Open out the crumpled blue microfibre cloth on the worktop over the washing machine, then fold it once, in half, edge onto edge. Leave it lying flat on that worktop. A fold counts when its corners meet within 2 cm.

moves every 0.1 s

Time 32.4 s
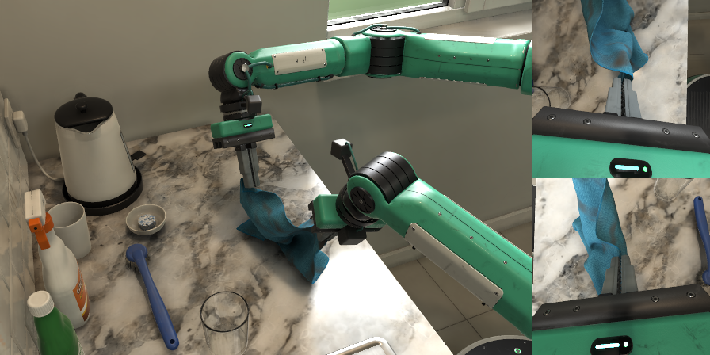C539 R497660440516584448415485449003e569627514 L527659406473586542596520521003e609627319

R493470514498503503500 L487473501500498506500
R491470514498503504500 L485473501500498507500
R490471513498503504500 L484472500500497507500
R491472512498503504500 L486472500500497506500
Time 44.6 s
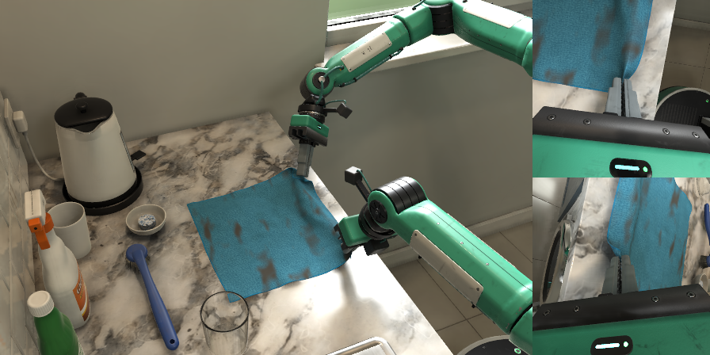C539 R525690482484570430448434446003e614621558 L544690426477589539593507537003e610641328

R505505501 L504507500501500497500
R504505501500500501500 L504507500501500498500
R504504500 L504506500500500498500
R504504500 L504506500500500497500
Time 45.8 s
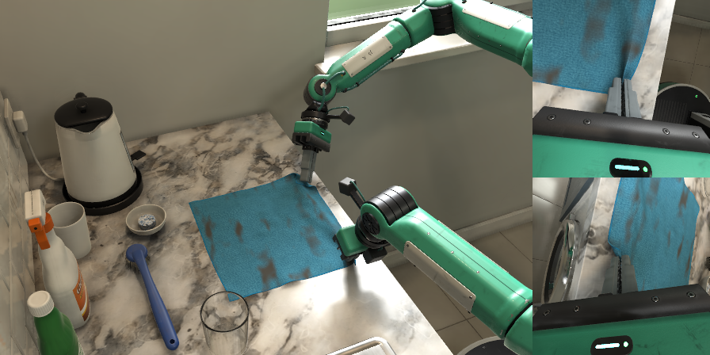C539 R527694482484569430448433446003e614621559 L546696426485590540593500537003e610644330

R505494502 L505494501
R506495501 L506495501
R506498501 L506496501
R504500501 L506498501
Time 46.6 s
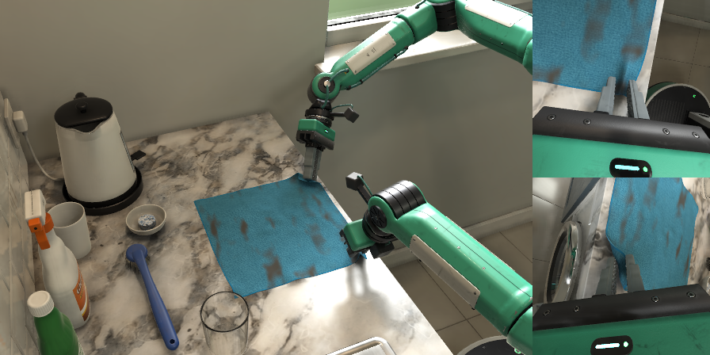C539 R529693483484569430448433446014e616619559 L549694428485590540593500537016e610644329

R496493495 L506499501
R497493495501500500527 L506499502500500500528
R498494495 L506499502
R499494495500500501510 L506499501500500500538
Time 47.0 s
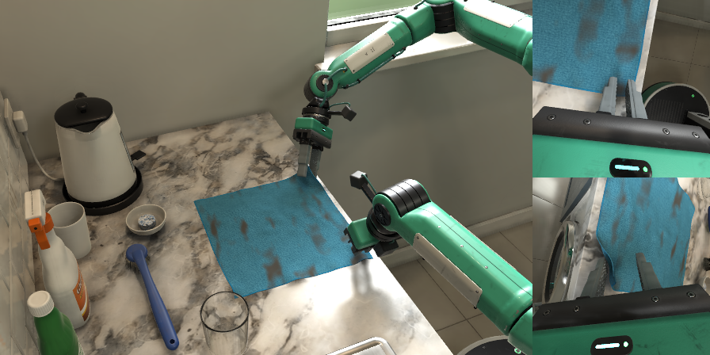C539 R527691482484570430448434446042e615620559 L551694429485591540593500537014e610644329

R499494495 L505499501
R499494497500500500500 L504498501
R500493500 L504495500
R502490504 L503491497
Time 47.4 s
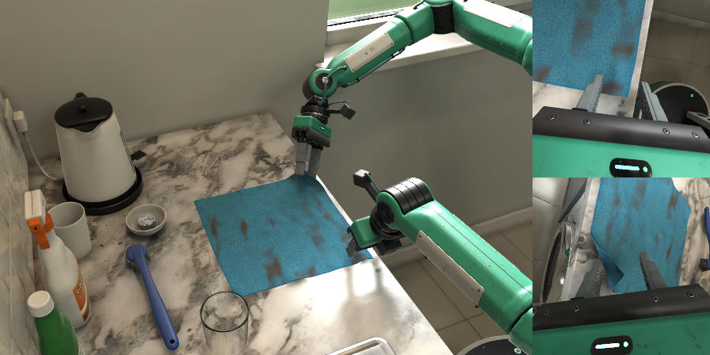C539 R526689480484570430448434446052e614620559 L552694429485591540593500537052e610644328

R504485508 L503485495
R504480510 L503481494
R504476510 L503479493
R504473509 L503477492
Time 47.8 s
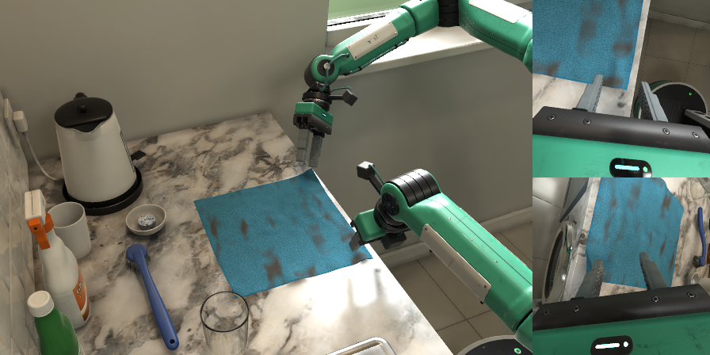C539 R527682484484570430448434446052e618616560 L553688427485591540593500537052e610640326

R505471509 L504476493
R504471508 L504478495
R503480505 L503485497
hold
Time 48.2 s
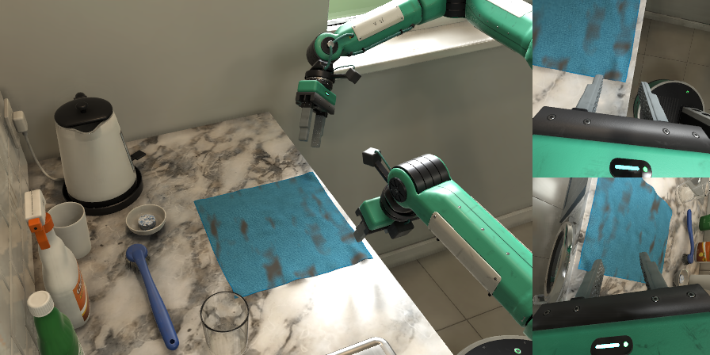C539 R528671488484570430448434446052e622611562 L554678425485591540593500537052e610636323

hold
hold
hold
hold
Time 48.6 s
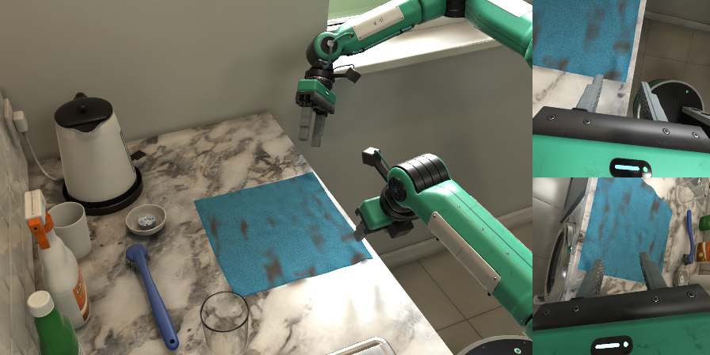C539 R528671488484570430448434446052e622611562 L554678425485591540593500537052e610636323

R496499497502502500500 L498499498501498501500
R490499495504503499500 L493499496502495502500
R486500493506503499500 L490499494502494502500
R485501493506504499500 L488499494502493502500
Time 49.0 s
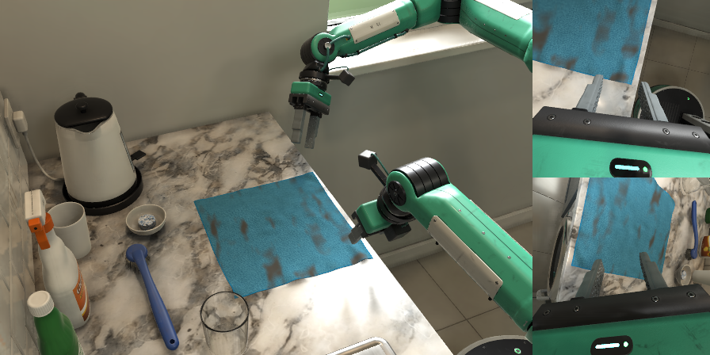C539 R524671486483573434446437444052e618615560 L551678423481589540591501542052e610636322

R484500493507505499500 L487499495502492502500
R483499494508505499500 L486499495503492502500
R481500493508506499500 L484499494503492503500
R480503492508506498500e476515486 L483500494503491503500
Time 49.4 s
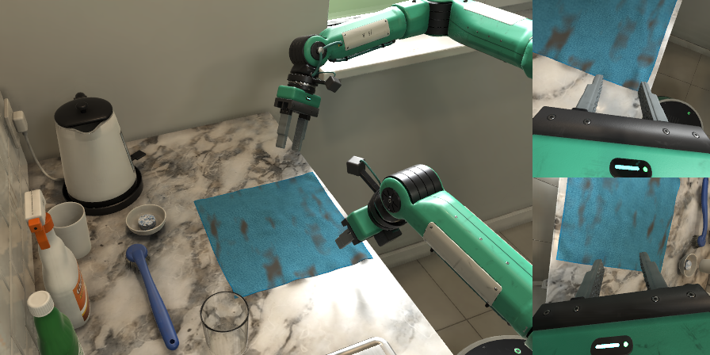C539 R516671484479580444440445442052e611621557 L544678421473587541585501552052e610637321

R480503491509506498500 L482500494503490503500
R480502491510506499500 L482500494503490503500
R479503491510507499500 L481500494503490503500
R478502492510507498492 L480500493504489503493
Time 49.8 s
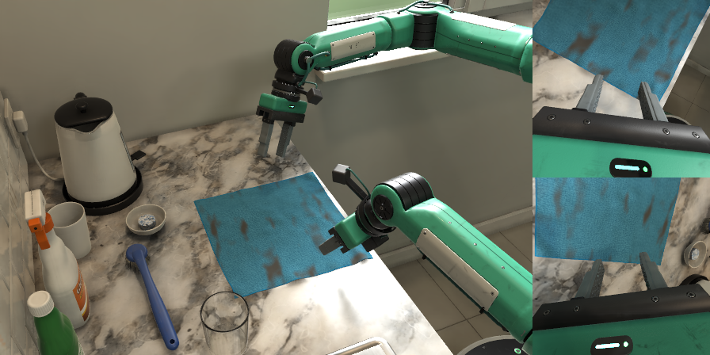C539 R505673480477589460432456441049e600627550 L534679419463584540575502566052e611638322

R478502492511507498500 L480501493504489503500
R479503492511507498492 L479502492503489503492
R480503492511507498500 L479501493503489503500
R480503494511507499500 L478501494504489504500
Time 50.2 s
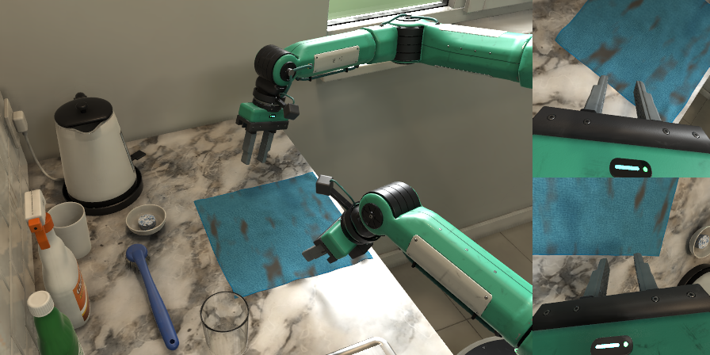C539 R495675477477595477425468443036e589631539 L524680416453580537563501578038e610640324

R481504494510507499500 L479501494504489504500
R481505493510507498500 L479502493503489504500
R481506493510507498500 L479502493502489504500
R481506494510506499500 L479503494502490504500
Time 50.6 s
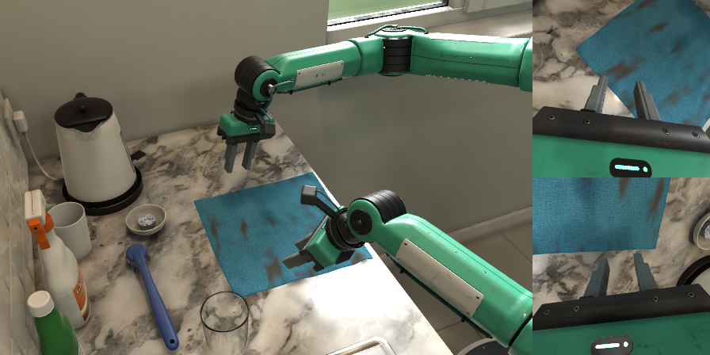C539 R486678474479598493418479447036e579633528 L514681413443576532549500587038e610641327

R482506495510506499500 L479503495502490505500
R484508495509506499500 L480504495501490505500
R484509496509506499500 L481505494501491504500
R484510497509506499500 L482505495501492504500
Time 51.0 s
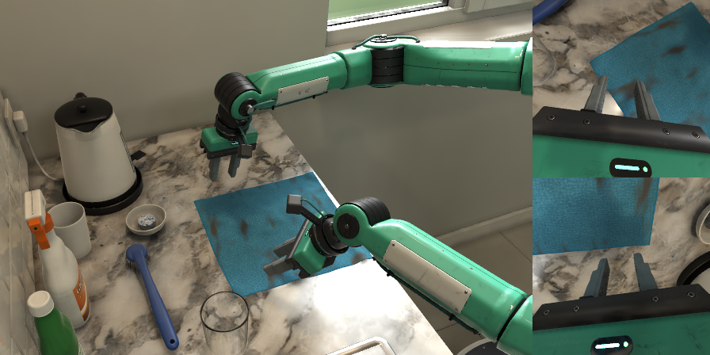C539 R479682473481598507414487451036e571634515 L506684411435572526538501592038e609643333

R486510496508505499500 L482506495501491504500
R489510495508505499500 L483506497501492504500
R490509497508505499500 L484507497501492504500
R490509498507505499500 L484506498502493503500
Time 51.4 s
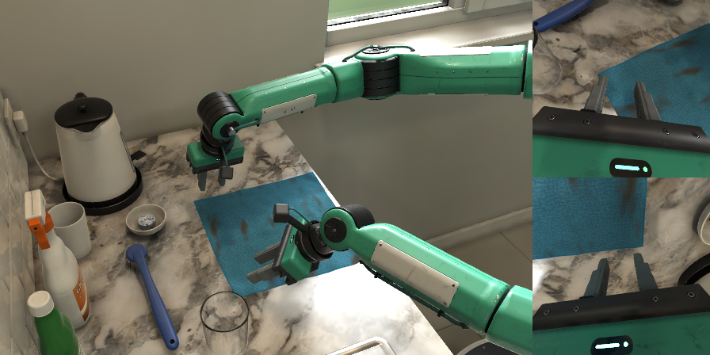C539 R472688471485597521409495458036e565634503 L497688410428567518525501597038e608644340

R491508498506504499500 L486505497501493503500
R491507497506504499500 L487504497501494503500
R493506498505503500500 L490504498501494503500
R496505498504503500500 L491503497501495503500
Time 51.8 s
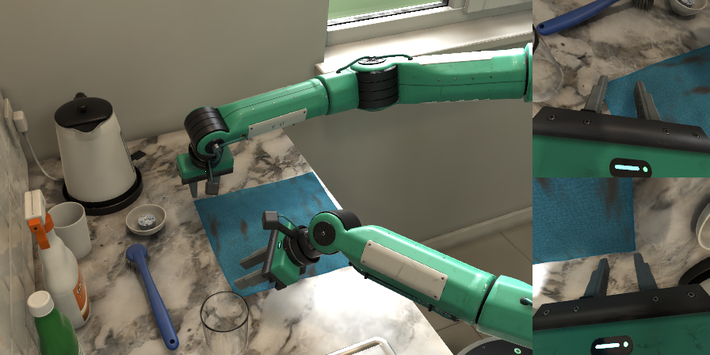C539 R468691470488595529407500463036e562634491 L491690409424564513516500599038e608645347

R499502500503502500500
L500499499
hold
R502498499
hold
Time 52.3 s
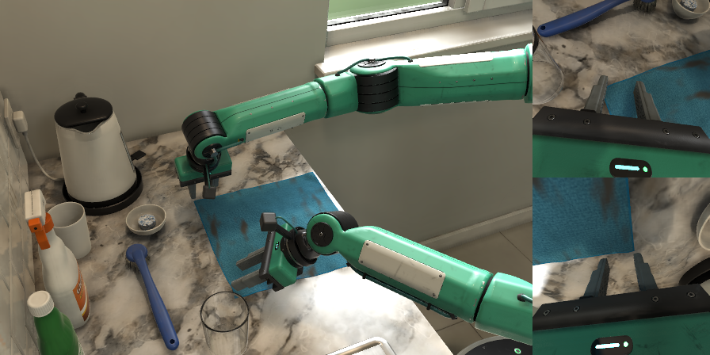C539 R468692470488594531407501464036e561634488 L490690409424564512515500599038e608645349

hold
R503501500 L501503499
R504504501 L500508499
R503506501 L501509500
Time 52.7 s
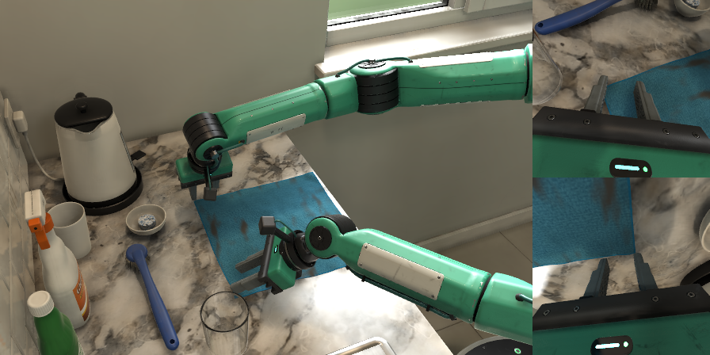C539 R468693471488594531407500464036e561634489 L489692409424564512515500599038e608646350

R503507500 L502508500
R503506499 L502506499
R502505499 L502505499
R501503500 L502503500
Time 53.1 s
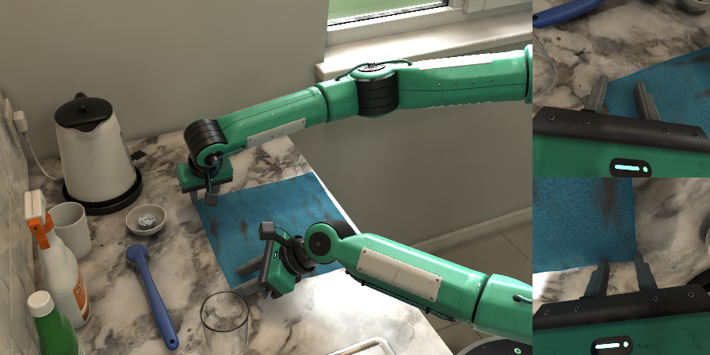C539 R468697471489594531407501464036e561636488 L489696409424564512515500599038e608647352

R501502500 L502502500
R501501500 L502502500
hold
hold
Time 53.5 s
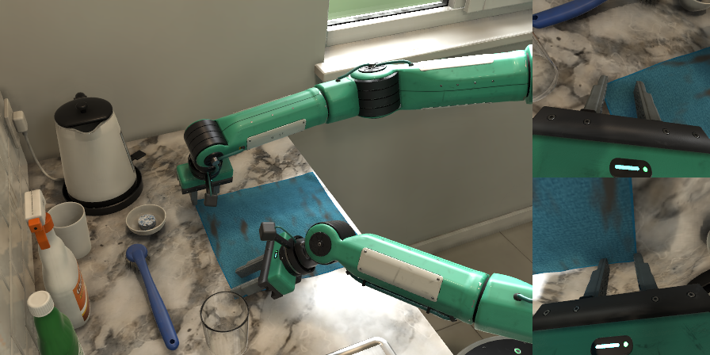C539 R468697471488594531407500464036e561636487 L489696409423563512515500599038e609647352

R503500500500500500494 L502502501500500499493
R504500501500500500490 L502502502500500499490
R504500502 L502502502
R504500501500500500497 L502502502500499499493
